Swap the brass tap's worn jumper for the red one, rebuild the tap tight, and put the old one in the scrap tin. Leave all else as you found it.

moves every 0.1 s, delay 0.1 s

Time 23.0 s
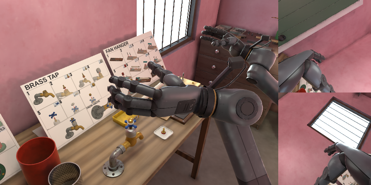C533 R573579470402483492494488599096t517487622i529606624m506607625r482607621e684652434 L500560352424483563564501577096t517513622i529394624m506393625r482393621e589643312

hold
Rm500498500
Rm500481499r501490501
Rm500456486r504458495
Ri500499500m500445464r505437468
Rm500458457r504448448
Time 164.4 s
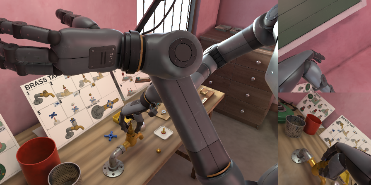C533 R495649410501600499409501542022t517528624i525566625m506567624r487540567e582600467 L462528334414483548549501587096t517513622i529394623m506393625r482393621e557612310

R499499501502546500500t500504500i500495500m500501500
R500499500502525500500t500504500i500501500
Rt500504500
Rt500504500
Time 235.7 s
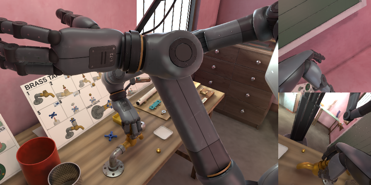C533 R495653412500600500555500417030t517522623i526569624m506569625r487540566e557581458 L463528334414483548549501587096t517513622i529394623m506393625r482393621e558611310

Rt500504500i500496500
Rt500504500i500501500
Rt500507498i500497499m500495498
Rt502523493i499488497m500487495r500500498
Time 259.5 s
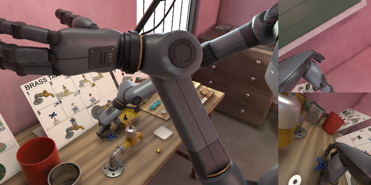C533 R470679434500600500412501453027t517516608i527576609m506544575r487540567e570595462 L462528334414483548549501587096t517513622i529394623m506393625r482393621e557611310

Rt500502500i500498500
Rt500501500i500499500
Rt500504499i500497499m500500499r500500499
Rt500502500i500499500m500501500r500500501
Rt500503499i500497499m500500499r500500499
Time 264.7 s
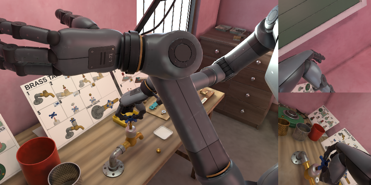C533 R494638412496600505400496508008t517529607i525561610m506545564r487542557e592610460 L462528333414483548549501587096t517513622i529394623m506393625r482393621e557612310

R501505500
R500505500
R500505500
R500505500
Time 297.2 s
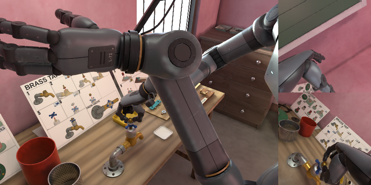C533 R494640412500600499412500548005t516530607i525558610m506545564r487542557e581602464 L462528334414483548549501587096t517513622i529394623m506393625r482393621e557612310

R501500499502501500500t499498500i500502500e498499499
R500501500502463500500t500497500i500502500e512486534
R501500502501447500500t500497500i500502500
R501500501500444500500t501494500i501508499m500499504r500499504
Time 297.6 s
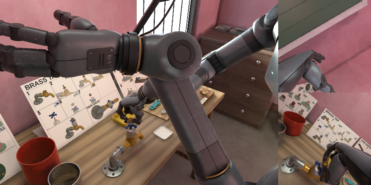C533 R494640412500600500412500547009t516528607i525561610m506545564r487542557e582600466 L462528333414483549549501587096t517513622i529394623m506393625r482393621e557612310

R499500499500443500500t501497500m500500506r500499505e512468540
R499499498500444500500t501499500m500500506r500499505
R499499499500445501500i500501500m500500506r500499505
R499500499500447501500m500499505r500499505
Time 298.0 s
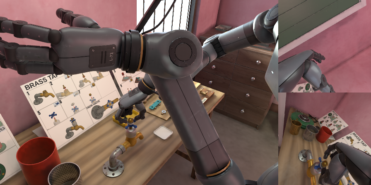C533 R494640411501600501405501468016t517524607i526568609m506545570r487541562e584586481 L462528334414483549549501587096t517513622i529394623m506393625r482393621e557612310

R499499500499451500500m500499504
R499499501499454500500
R499499500500454500500m500500501
R499499498500452500500
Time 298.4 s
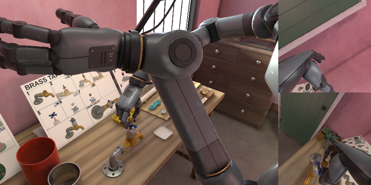C533 R494640412500600501443501418014t517524607i526568609m506543574r487540566e577575482 L462528334414483548549501587096t517513622i529394623m506393625r482393621e557612310

R499499497500449500500
R500499497499447500500
R501499498500445500500t501504501i500495500
R502499498500443500500
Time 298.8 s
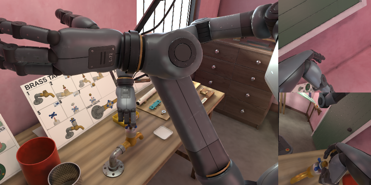C533 R494640411500600500512500401014t517524607i526568609m506544575r487540566e565574473 L462528334414483548549501587096t517513622i529394623m506393625r482393621e557612310

R502500498500443500500t500504500i499495500
R502500499501444500500t500503500i500495500
R502499499501452499500t500497500i500495500e477489460
R502499499501473499500t500497500i500495500
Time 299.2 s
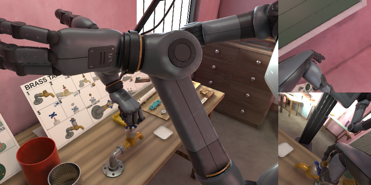C533 R494640411499600499586500449007t517528608i525561609m506544575r487540566e549572450 L462528333414483548549501587096t517513622i529394623m506393625r482393621e557612310

R501499500501491500500i500495500
Rt500503499i500498498
Rt501506498i500496497m500500497r500500498
R499500500500508500500t500505498i500497497r500500497
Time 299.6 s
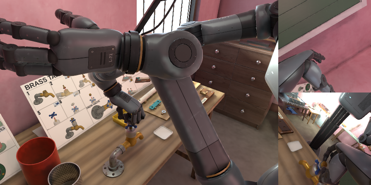C533 R495640410499600500593500462007t517527608i525557609m506544575r487540566e548571449 L462527334414483548549501587096t517513622i529394623m506393625r482393621e557612310

R499500499500529500500i500496498m500500497
R499500499500548500500t500503499m500500497r500500497
R499499500499555500500i499494498m500500497r500500497e528508544
R499499501499555500500t501504498m500500497
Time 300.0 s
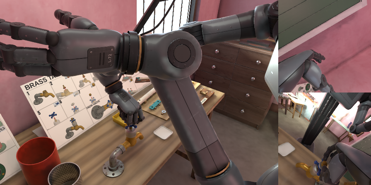C533 R494640410499600501563501423005t517529607i525558609m506544570r487540563e556574462 L462528334414483549549501587096t517513622i529394623m506393625r482393621e557612310

R499500501499555499500t501505498i499493496m500500497r500500497
R499500501499554500500t501506497i499492495m500500497e536499538
R500500502500551500500t501507498i499491495m500500497r500501497
R500500502500548500500t502508497i499490495m500500497
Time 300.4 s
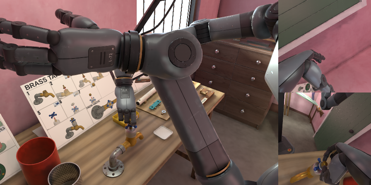C533 R493640411500600501488501401005t516530607i525558609m506544567r487540559e570574478 L462528333414483549549501587096t517513622i529394623m506393625r482393621e557612310

R501501501499546500500i499490494m500501498e531516515
R501500501499546501500m500501498r500501499e533535504
R502500501500549501500
R502500501500552501500
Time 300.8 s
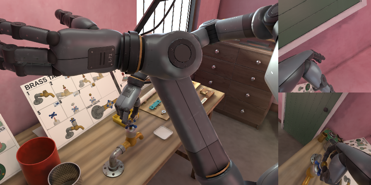C533 R493640411501600500434501425005t516530607i525558610m506545564r487541558e580580482 L462528333414483549549501587096t517513622i529394623m506393625r482393621e557612310

R502500500500554500500
R502500500501555500500
R502501500501555500500
R502501500501555500500
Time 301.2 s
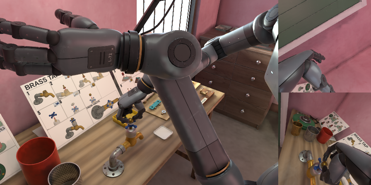C533 R493640412501600499400500495005t516530607i525558610m506545563r487542557e586596474 L462528334414483548549501587096t517513622i529394623m506393625r482393621e557612310

R503501500501556499500t501504499i499495497e481524453
R503501500501556499500t499500500i500500501
R502500499502531499500t500499500i500501500
R501500499502487499500t500498500i500502500
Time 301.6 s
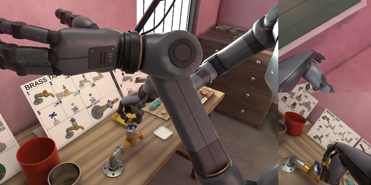C533 R494640412499600498429501570005t516530607i525558610m506545563r487542557e580607455 L462528334414483548549501587096t517513622i529394623m506393625r482393621e557612310

R500501500502456500500t500497500i500502499e515485540
R501501502501446500500t500497500i500503500
R501500501500444500500t501495500i501508500m500499504r500499504
R499499499500444500500t501497500m500500506r500499505e510469540
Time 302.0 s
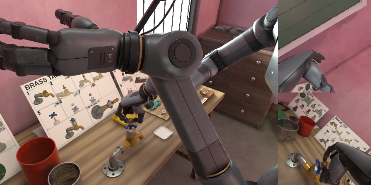C533 R494640412500600500405500532010t516527607i525561610m506545563r487542557e584602466 L462528334414483549549501587096t517513622i529394623m506393625r482393621e557612310

R499500497500444501500t501499500i501505499m500500506r500499505
R499500498499446501500i500501499m500500506r500499505
R499499500499448500500m500500505r500499505
R499499501500451500500t500501500m500500504
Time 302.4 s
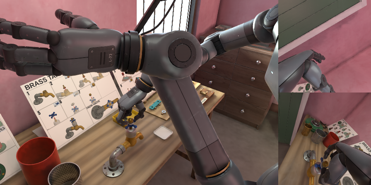C533 R494640411500600501416500445015t517524607i526568609m506544571r487540564e582584481 L462528333414483549549501587096t517513622i529394623m506393625r482393621e557612310

R499499500500452500500m500500503
R499500499500452500500
R499499497499450500500
R500499497499447500500
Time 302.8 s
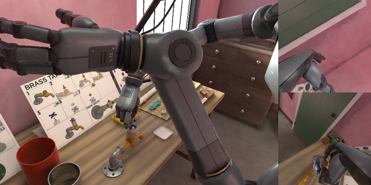C533 R494640411500600501464501407014t517525607i526568609m506544575r487540567e574577480 L462528334414483548549501587096t517513622i529394623m506393625r482393621e557612310

R501499498500445500500t500501500i500498500
R502499498500443499500t500505500i499495500
R502499498501443499500
R502500498501443500500i499495500
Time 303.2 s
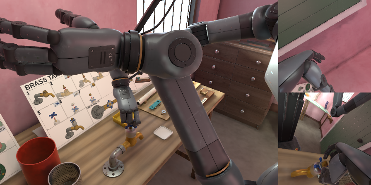C533 R494640411499600500542500409012t517526607i526566609m506544575r487540567e560576466 L462528334414483548549501587096t517513622i529394623m506393625r482393621e557612310

R502500499501445500500t500497500i499495500
R502499499501462499500i499495500
R501499499501483499500i499495500
Rt501500500i500499500
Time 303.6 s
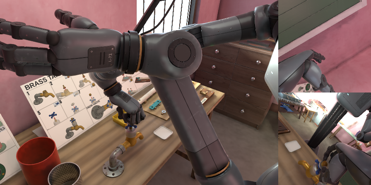C533 R494640410500600499591500459009t517526607i525559609m506544575r487540567e549573449 L462528333414483548549501587096t517513622i529394623m506393625r482393621e557612310

Rt501504499i500497498m500500499r500500499
Rt501508498i500494496m500500497r500500497
R500500500500502500500t500506498i499495497
R500500499500519500500m500500497r500500497e506499515
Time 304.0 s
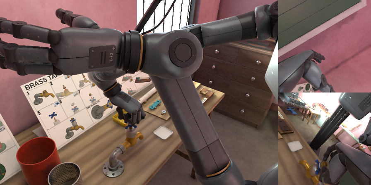C533 R495640410500600500593500462006t518528607i525558609m506544574r487540565e549573448 L462528334414483548549501587096t517513622i529394623m506393625r482393621e557612310

R499500499500540500500i500494498m500500497r500500497
R499500500500552500500t501504499m500500497r500500497
R499499501499555500500t501505498i499493497m500500497r500500497
R499500501499555500500t501506498m500500497r500500497e536507544
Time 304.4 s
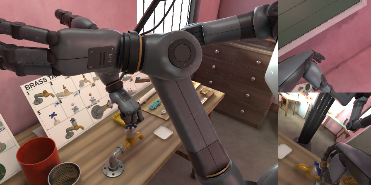C533 R494640410500600501564501423005t517529607i525558609m506544570r487540562e555575459 L462528334414483549549501587096t517513622i529394623m506393625r482393621e557612310

R499500501499555500500t502507497i499492495m500500497
R500500502499553500500i499491495m500500497r500501498
R500500502499550500500t502508497m500500497
R501501501500549500500r500501499e532508519
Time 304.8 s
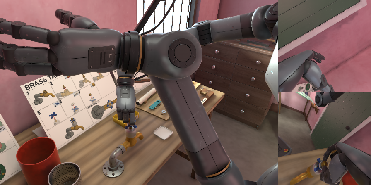C533 R493640411500600501488501401005t516530607i525558609m506544566r487540558e570577476 L462528333414483549549501587096t517513622i529394623m506393625r482393621e557612310

R502500501500549500500m500501498r500501499e535529507
R502500501500550501500
R502500501500552501500e526540488
R502500500500553501500t503507497i499490494r500501499
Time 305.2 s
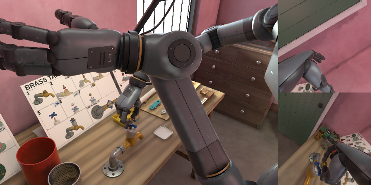C533 R493640412501600500418501442005t516530607i525558610m506545563r487542557e585590479 L462528334414483549549501587096t517513622i529394623m506393625r482393621e557612310

R502500500500554500500
R502500500501555500500
R502501500501555500500
R503501500501556500500t502504498i500494496e483523454
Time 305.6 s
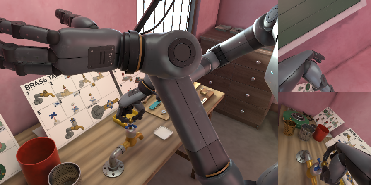C533 R494640412500600499402501519005t516530607i525558610m506545563r486543556e586605464 L462528334414483548549501587096t517513622i529394623m506393625r482393621e557612310

R502501499501556499500t500501500i500499500
R502500499502542499500t500499500i500501500
R501500499502501499500t500498500i500502500
R500501500502464500500t500497500i500502500e512489534
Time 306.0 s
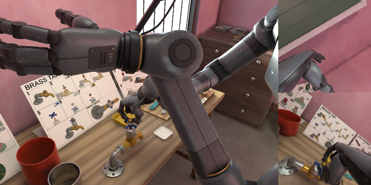C533 R494640412499600499433501574006t516530607i525559610m506545563r486543556e581610450 L462528333414483548549501587096t517513622i529394623m506393625r482393621e557612310

R501501501501447500500t500497500i500502500
R501499501500444500500t500494500i501508500m500499503r500499503
R500499500500444500500t501497500m500500506r500498506
R499500499500443501500t501499500m500500506r500498508e504465539
